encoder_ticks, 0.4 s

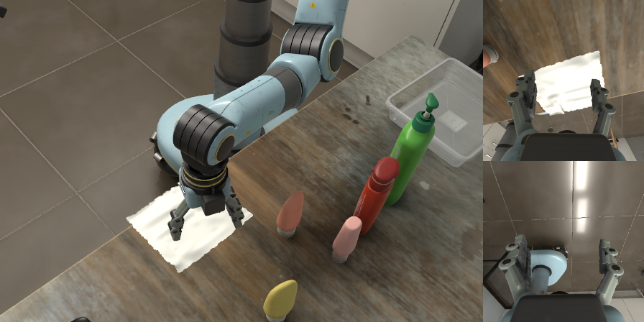R joints 53 0 32 0 -83 0, 628 -241 718, 0 0 -100, 0 -100 0, 104. L joints 39 25 68 19 -106 59, 545 449 806, -2 1 -100, 93 -36 -3, 85. Torso joints 410. Camera 876 803 1576, -48 -42 -77, -72 69 7
2657,2048,2416,2047,1106,2048,104,2494,2328,2817,2268,836,2718,85,410

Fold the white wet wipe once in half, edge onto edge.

2656,2048,2417,2048,1105,2048,104,2525,2181,2851,1970,779,2399,61,410
